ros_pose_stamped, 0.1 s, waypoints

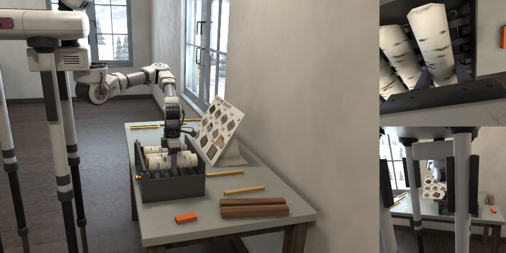R 537 -158 879, 0 0 -100, 0 -100 0, 52. Base. Camera 313 -1269 1424, 24 92 -32, 97 -25 2
pose: {position: {x: 0.5374, y: -0.1575, z: 0.8792}, orientation: {x: -1.000, y: 0.002, z: 0.001, w: 0.002}}
gripper: {position: 0.0517}
base: {forward: 0.0000, left: 0.0000, turn_left: 0.000}

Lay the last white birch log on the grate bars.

pose: {position: {x: 0.5383, y: -0.1574, z: 0.8761}, orientation: {x: -1.000, y: 0.003, z: -0.001, w: 0.000}}
gripper: {position: 0.0387}
base: {forward: 0.0004, left: 0.0008, turn_left: 0.000}
